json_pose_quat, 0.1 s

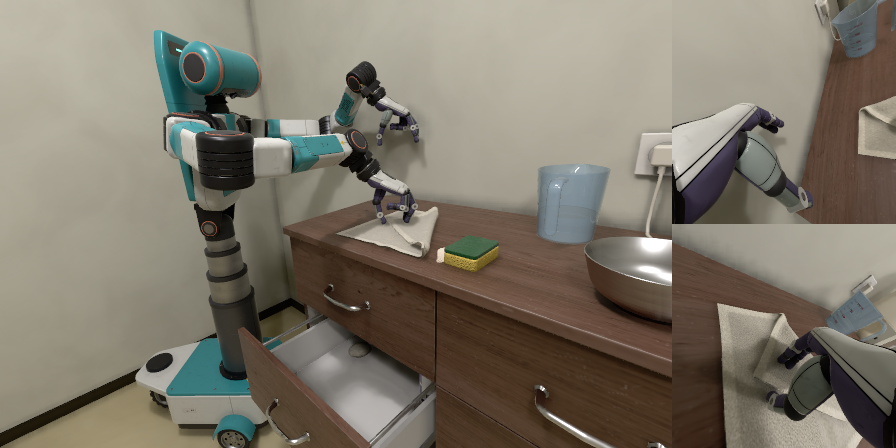R 585 -204 841, 1 0 -100, 100 5 1, 44, tips 15 18 122, 24 77 123, 7 77 122, -9 31 78, -18 32 70. L 624 32 1024, 0 0 -100, -100 0 0, 93, tips 15 10 122, 23 -103 119, 6 -105 123, -9 -31 78, -18 -32 70. Camera 514 -1040 1097, -10 95 -30, 99 8 -8
{"right": {"position": [0.585, -0.204, 0.841], "rotation": [0.004, 0.688, 0.725, 0.005], "gripper": 0.044, "thumb": [0.015, 0.018, 0.122], "index": [0.024, 0.077, 0.123], "middle": [0.007, 0.077, 0.122], "ring": [-0.009, 0.031, 0.078], "little": [-0.018, 0.032, 0.070]}, "left": {"position": [0.624, 0.032, 1.024], "rotation": [0.001, 0.708, -0.707, -0.001], "gripper": 0.093, "thumb": [0.015, 0.010, 0.122], "index": [0.023, -0.103, 0.119], "middle": [0.006, -0.105, 0.123], "ring": [-0.009, -0.031, 0.078], "little": [-0.018, -0.032, 0.070]}}

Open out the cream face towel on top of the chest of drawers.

{"right": {"position": [0.587, -0.204, 0.841], "gripper": 0.038, "thumb": [0.015, 0.024, 0.121], "index": [0.024, 0.074, 0.123], "middle": [0.007, 0.075, 0.123], "ring": [-0.009, 0.031, 0.076], "little": [-0.017, 0.032, 0.070]}, "left": {"middle": [0.005, -0.105, 0.123], "ring": [-0.009, -0.031, 0.079], "little": [-0.018, -0.032, 0.071]}}
